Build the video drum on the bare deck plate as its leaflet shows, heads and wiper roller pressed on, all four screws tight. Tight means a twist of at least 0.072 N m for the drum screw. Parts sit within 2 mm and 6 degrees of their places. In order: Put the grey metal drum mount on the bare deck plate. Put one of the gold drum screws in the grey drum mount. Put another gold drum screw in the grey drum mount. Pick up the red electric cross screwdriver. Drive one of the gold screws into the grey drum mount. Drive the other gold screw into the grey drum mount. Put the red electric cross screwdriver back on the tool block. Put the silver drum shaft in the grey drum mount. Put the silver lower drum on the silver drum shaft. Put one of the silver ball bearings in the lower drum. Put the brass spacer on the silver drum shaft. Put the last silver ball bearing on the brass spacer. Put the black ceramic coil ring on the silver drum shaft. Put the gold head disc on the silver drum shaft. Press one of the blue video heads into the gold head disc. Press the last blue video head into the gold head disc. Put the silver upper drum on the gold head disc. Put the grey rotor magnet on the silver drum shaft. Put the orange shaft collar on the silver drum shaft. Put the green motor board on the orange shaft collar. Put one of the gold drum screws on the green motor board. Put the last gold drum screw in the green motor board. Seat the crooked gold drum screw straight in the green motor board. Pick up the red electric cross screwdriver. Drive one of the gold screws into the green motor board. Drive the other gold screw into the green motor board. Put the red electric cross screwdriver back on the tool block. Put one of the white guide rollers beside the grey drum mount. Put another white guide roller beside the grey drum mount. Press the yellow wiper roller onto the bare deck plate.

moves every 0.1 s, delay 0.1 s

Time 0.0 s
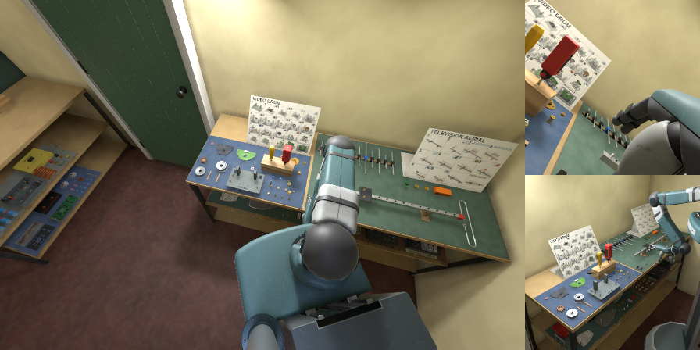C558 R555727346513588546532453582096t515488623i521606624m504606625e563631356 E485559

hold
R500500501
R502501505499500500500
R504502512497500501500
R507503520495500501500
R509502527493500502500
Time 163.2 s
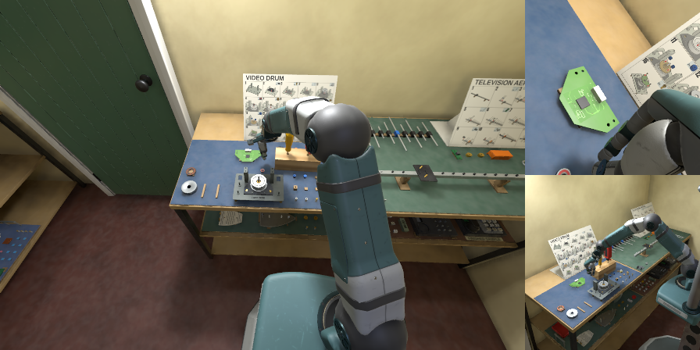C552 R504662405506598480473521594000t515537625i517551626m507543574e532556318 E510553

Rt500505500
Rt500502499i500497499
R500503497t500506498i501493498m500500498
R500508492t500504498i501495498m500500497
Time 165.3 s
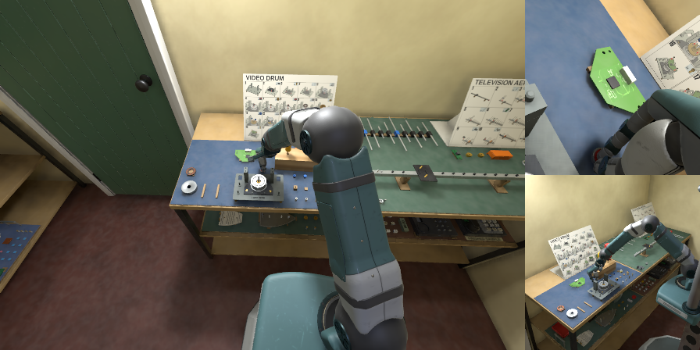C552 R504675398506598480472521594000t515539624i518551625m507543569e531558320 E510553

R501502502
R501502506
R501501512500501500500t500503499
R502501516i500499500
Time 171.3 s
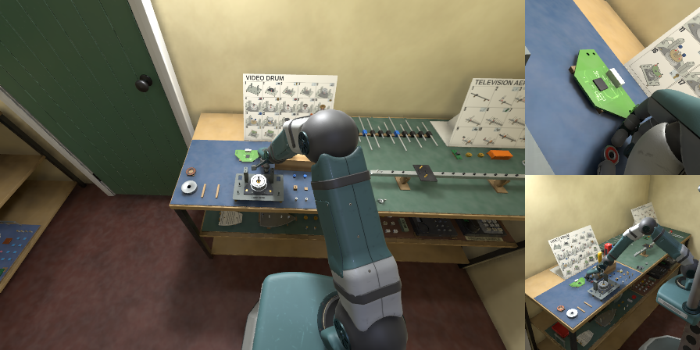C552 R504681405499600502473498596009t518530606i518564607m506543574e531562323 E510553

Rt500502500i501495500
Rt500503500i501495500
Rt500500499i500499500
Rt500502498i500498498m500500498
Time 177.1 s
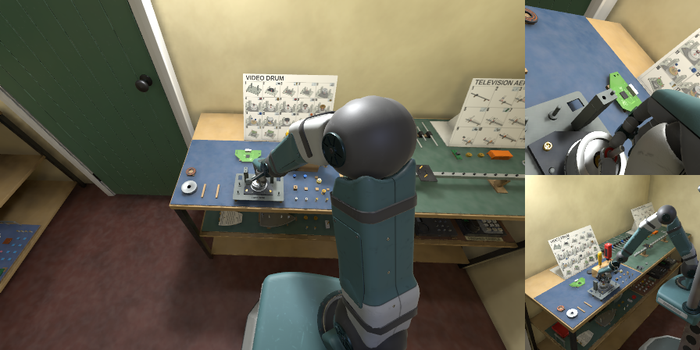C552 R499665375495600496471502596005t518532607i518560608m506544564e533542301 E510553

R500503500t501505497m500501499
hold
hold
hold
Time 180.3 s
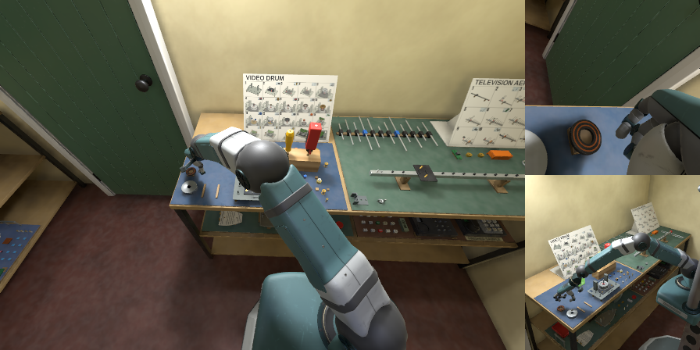C552 R431671396500600500437500577031t516515608i516579609m506543574e501576317 E510553

R487506503501499501500
R494502501
hold
R500500500500500500500
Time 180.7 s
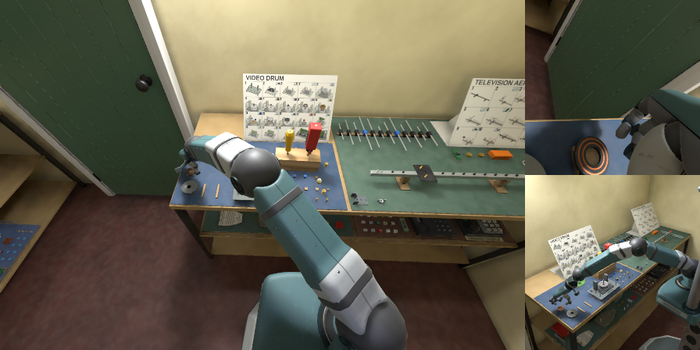C552 R427673397499600500436499577031t516515608i516579609m506543574e499579317 E510553

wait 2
R498504500
R497508499500499500500
R496510499
R496508499
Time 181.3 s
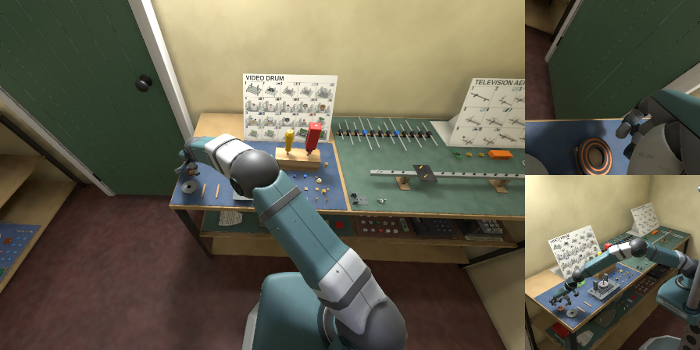C552 R426675397500600500435499576031t516515608i516579609m506543574e498582318 E510553

R497509499
R499509499
R500507500
R501505500
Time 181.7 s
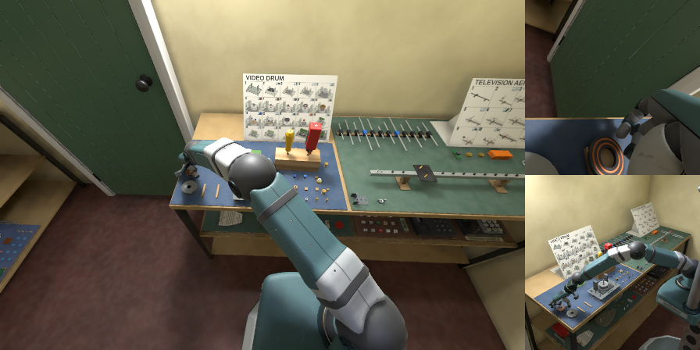C552 R425679397499600500435499576031t516515608i516579609m506543574e497584318 E510553

hold
R500501499
Rt501504498i501495498
hold
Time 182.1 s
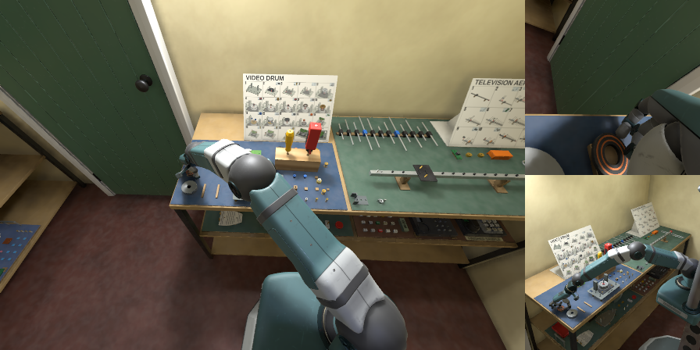C552 R425680397499600500435499576031t516515608i516579609m506543574e497584318 E510553

Rt500499500
Ri500495500
hold
R500500500i501495500
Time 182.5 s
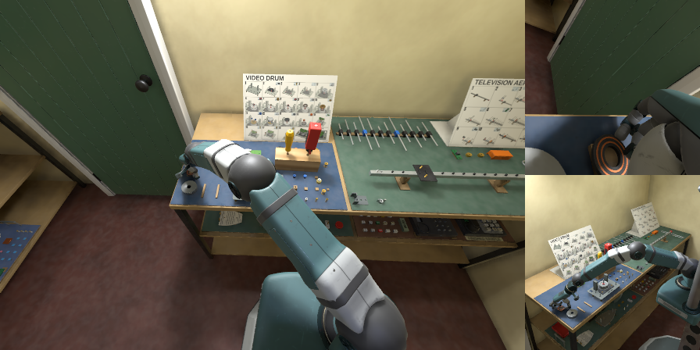C552 R425680397499600500435499576028t516515608i517572607m506543574e497584318 E510553

Rt500501500i500499500
Rt500504499i500499499m500500499
Rt500506499i500497498m500500497
Rt500506499i501495498
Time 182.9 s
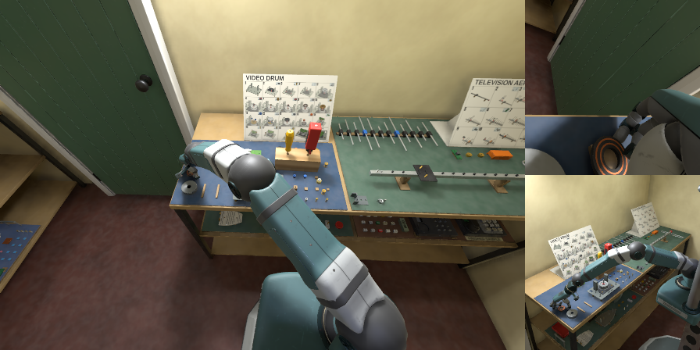C552 R425680397499600500435499576026t516516608i517571607m506543574e497584318 E510553

R500499501m500500497
Rt501507498i501494499m500500497
R500500501m500500497
Rm500500497
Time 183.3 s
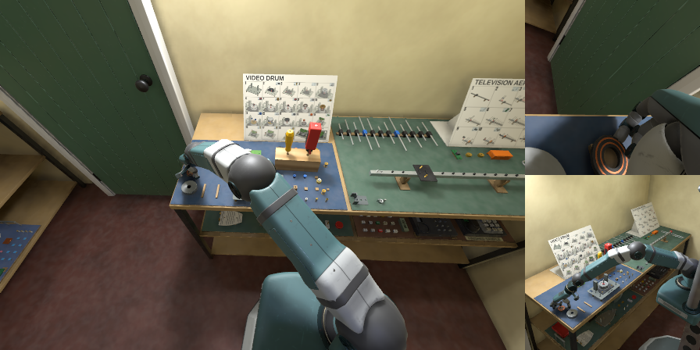C552 R425680397499600500435499576025t516517608i517570607m506543569e497584319 E510553

R499500501m500500497
R499499501
R499496501m500500497
R499491501
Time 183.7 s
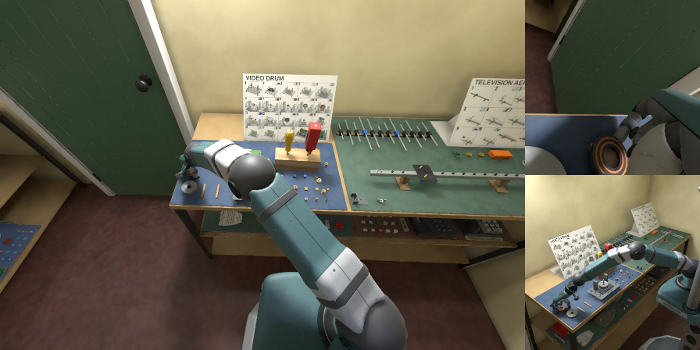C552 R425680396500600500435500576024t516518608i517571607m506543566e497584318 E510553

R503485500
R509480498m500501498
R520477495500502500500
R530475492500503500500
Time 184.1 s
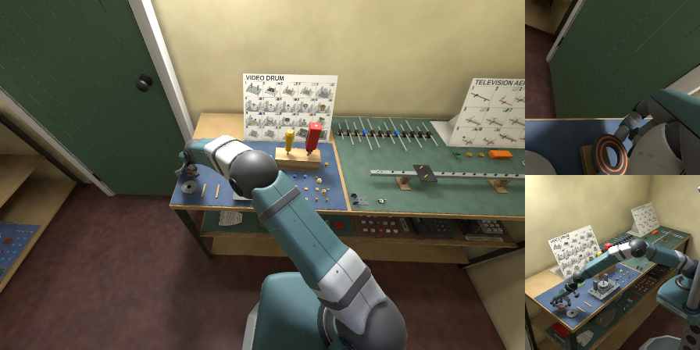C552 R428673396499600501435499576024t517518608i517571608m506544563e500576316 E510553

R539475490500504500500
R544477489500504500500
R546480488499505499500
R546482487499505499500
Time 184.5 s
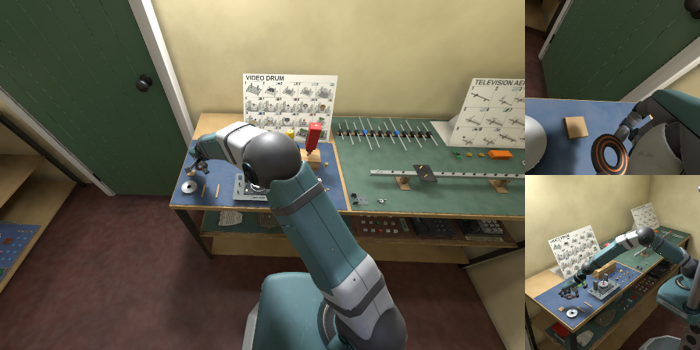C552 R445663391499600501440498580024t517518608i517571608m506544563e510559311 E510553

R547483488499505499500
R548485488500506499500
R549487488500506500500
R550488488499506499500
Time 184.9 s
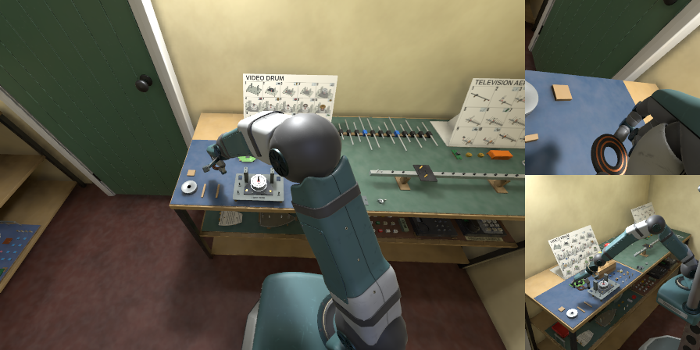C552 R464657385499600501447498585024t517518608i517571608m506544563e521547304 E510553

R550490488499507499500
R549492487499507499500
R550496487499508500500
R549501488500508500500t499504498m500501500
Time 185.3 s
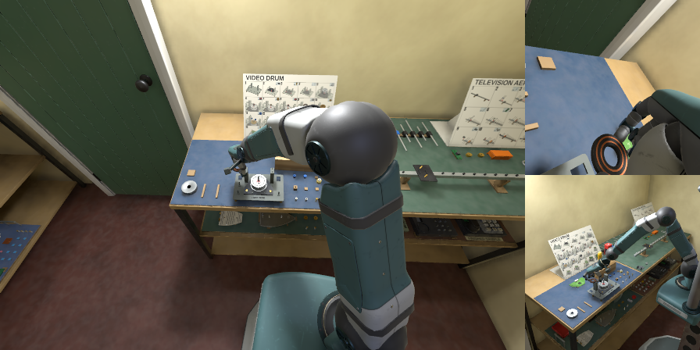C552 R485653379499600501456499590024t517518608i517571608m506544563e531539296 E510553

R540508491500506499500
R528515494499504499500
R515522498
R506525500500501500500
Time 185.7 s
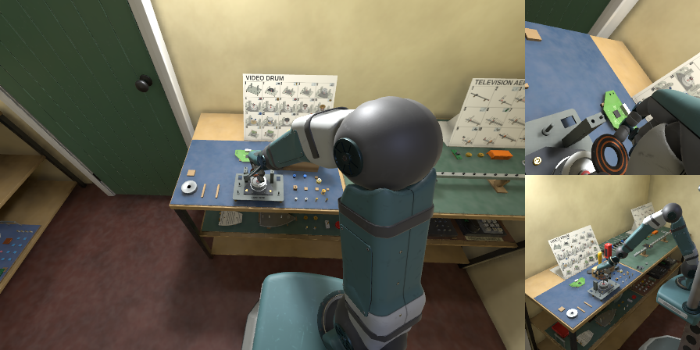C552 R499657375499600501464499593025t516519607i517572608m506545563e534539297 E510553

R502521501
R501514501
R501507500
hold
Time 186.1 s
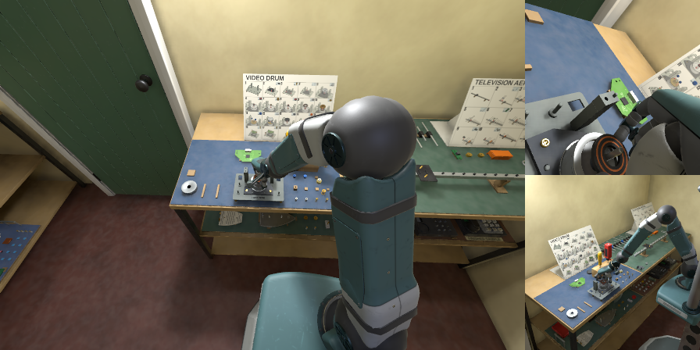C552 R500665376499600501464499593025t516519607i517572608m506545563e533542301 E510553

hold
hold
R499500500t500510497i502487495m500499501
R499501500t501517495i504480491m500499502
R499502500t501521493i504478488m500500501
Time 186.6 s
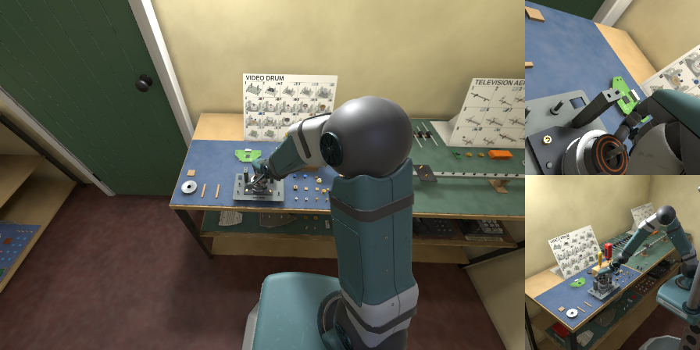C552 R500665375499600501464499593024t516519607i517571608m506545563e533542301 E510553

R499502499t500516495i502483492
Rt500505499i500494499m500500499
Rt500499500i500502501
Rt499497500i500503500
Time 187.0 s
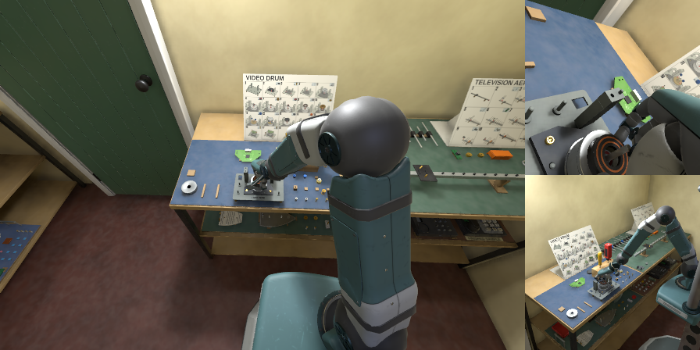C552 R499666375499600501464499593024t516519608i517571608m506545564e532542301 E510553

Rt499495502i500503500
hold
Ri500502500
R500501500
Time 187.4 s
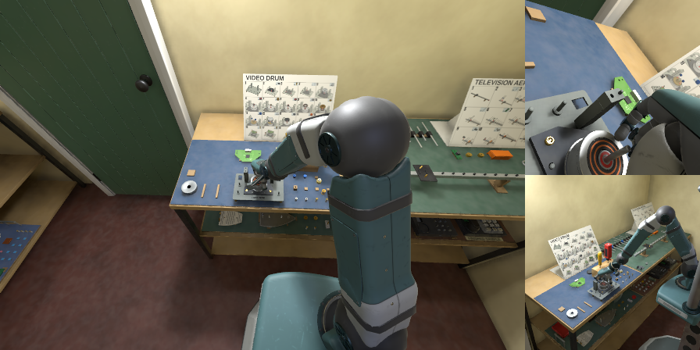C552 R499666375499600501464499593030t515515609i517575608m506545563e532542301 E510553

hold
Rt501498501
R501501500
hold
R500501499
R499500499
R500494499
R500486500
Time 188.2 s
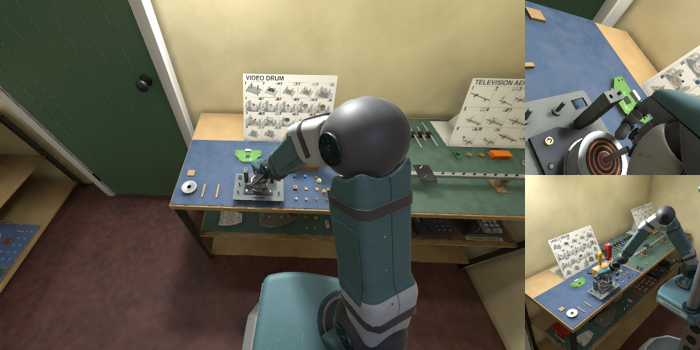C552 R499665375499600501464499593032t516513610i517576608m506544563e533542301 E510553

R500480500t500502498i499502500m500499504
R500479500t500503497m500499507
R500486500m500499507
Rm500500506
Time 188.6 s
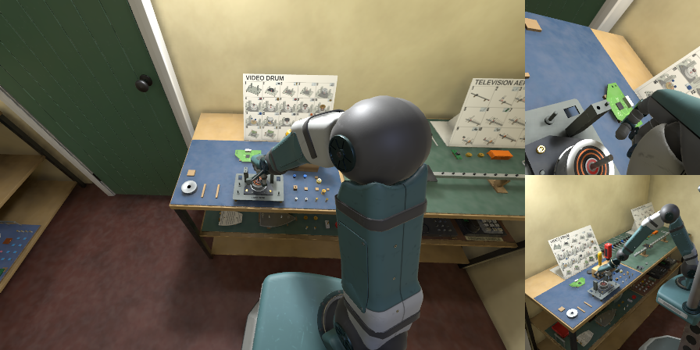C552 R499657375499600501464499593030t516515608i516577608m506543568e535538296 E510553

Rm500500504
hold
hold
R501500500t501499504i500503505m500500501
Rt502492512i499512514
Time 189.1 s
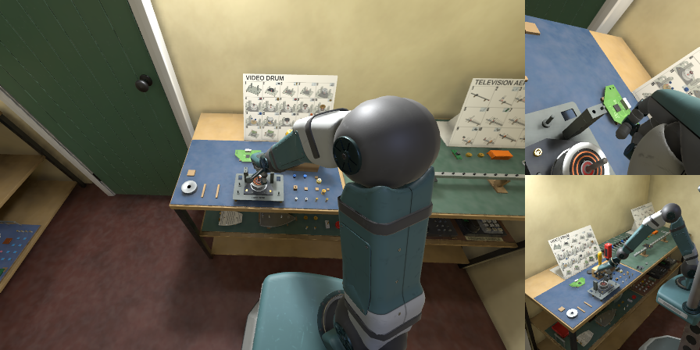C552 R499657375499600501464499593030t516516607i516578608m506543573e535538296 E510553

Rt500482516i499521515
R499500500t497476511i500522509
Rt499482504
R500500500t500490500i501505500
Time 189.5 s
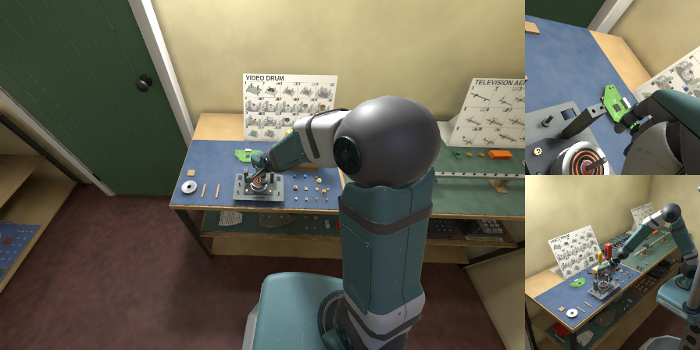C552 R499657375499600501464499593064t515495624i515604624m506543574e535538296 E510553

Rt500496499
hold
hold
hold
